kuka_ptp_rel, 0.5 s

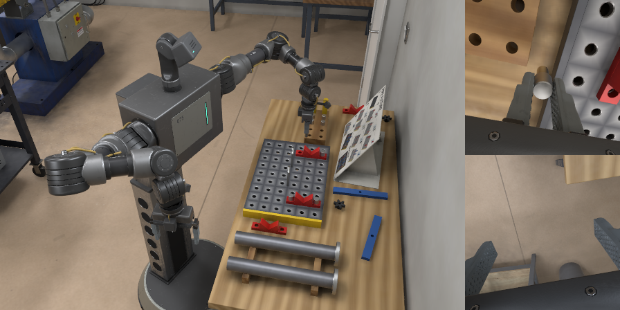R joints 147 56 -132 133 -77 27 -138, 376 -384 1172, 0 0 -100, 90 45 0, 110. L joints 101 92 -114 113 -77 -6 -47, 308 576 953, 0 0 -100, 38 -92 0, 20. Torso joints 816. Base. Camera 1069 -999 2238, -47 61 -64, 81 58 -3

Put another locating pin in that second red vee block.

R: PTP_REL {A1 0.05, A2 0.04, A3 0.27, A4 0.03, A5 -0.22, A6 0.18, A7 0.02}
L: PTP_REL {A1 1.46, A2 -10.91, A3 -4.08, A4 11.15, A5 2.32, A6 -2.09, A7 21.13}
L: GRIP(0.0)
SET_torso({t1 -1.0})
